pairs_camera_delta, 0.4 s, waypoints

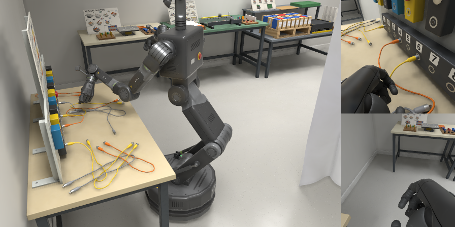R -195 -471 2203, -53 80 29, -24 -46 85, 12, tips 17 28 106, 17 66 108, 6 44 74, -10 40 66, -21 39 60. L -562 -68 1824, -50 81 30, -23 -46 86, 12, tips 17 -28 107, 18 -66 108, 6 -43 74, -10 -40 66, -21 -39 60. Base. Camera 880, -2 -88 -48

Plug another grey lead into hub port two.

R: position x=+0 y=+0 z=+0 grip=+1 thumb thumb_x=+0 thumb_y=+0 thumb_z=+0 index index_x=+0 index_y=+0 index_z=+0 middle middle_x=+0 middle_y=+0 middle_z=+0 ring ring_x=+0 ring_y=+0 ring_z=-1 little little_x=+0 little_y=+0 little_z=+0 | L: position x=+35 y=-16 z=+4 rotation rx=+0.3 ry=+25.4 rz=+10.0 grip=-1 thumb thumb_x=+0 thumb_y=+0 thumb_z=+0 index index_x=+0 index_y=+0 index_z=+0 middle middle_x=+0 middle_y=+1 middle_z=-1 ring ring_x=+0 ring_y=+0 ring_z=-1 little little_x=+0 little_y=+0 little_z=+0 | base forward=+0 left=+0 turn_left=+0.0
